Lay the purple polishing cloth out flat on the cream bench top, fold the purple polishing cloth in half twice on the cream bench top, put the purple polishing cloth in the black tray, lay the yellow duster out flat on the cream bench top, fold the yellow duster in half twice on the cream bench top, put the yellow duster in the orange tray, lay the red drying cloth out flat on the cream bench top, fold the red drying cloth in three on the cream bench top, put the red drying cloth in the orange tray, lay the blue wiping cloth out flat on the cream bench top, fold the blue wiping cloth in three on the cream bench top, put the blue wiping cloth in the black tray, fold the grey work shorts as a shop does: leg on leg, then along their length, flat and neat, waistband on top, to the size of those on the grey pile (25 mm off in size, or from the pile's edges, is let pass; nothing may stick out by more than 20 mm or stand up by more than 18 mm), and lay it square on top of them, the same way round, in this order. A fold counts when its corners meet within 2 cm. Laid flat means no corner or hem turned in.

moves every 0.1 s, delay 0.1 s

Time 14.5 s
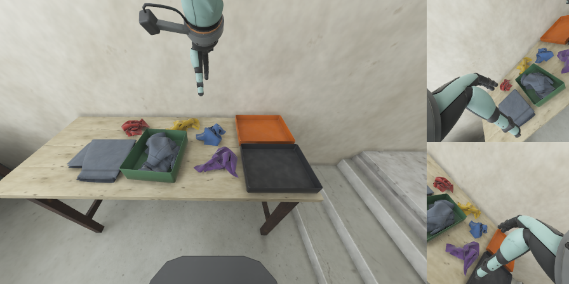C544 R493534339500600500499500600081t513490603i518589604m503589605e561490287 L395515312500600501500501400080t513510603i518411604m503410605e373519239 E500540

B532500500
B519500500
hold
hold
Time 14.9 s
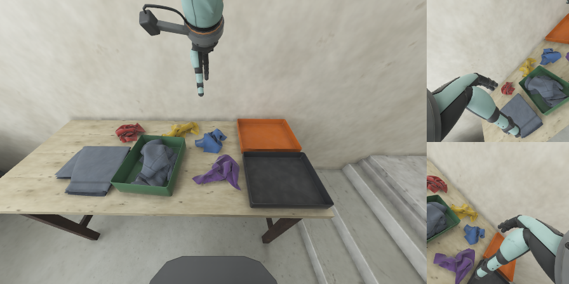C545 R493536338500600498499502600081t513490603i518589604m503589605e561490280 L395517312500600499500499400080t513510603i518411604m503410605e373519231 E500540

hold
hold
hold
hold
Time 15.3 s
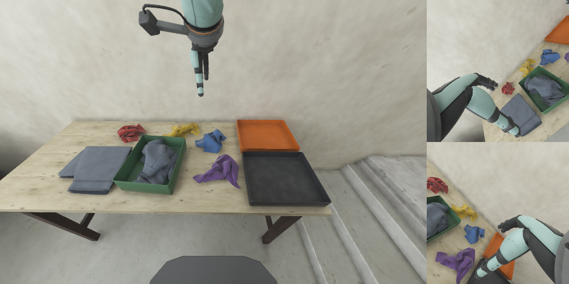C544 R493535339500600500499500600081t513490603i518589604m503589605e561490286 L395516312500600500500500400080t513510603i518411604m503410605e373519237 E500540

hold
hold
hold
hold
